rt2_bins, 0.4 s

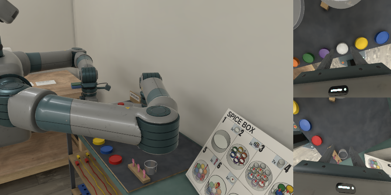R 519 -277 92, 1 0 -100, 78 -62 1, 62. L 412 67 46, 0 0 -100, -14 -99 0, 68. Base. Camera 5 -1057 646, 50 79 -35, 85 -53 2

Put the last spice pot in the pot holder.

0 121 110 114 128 128 128 132 128 128 128 128 128 128 119 128 128 128
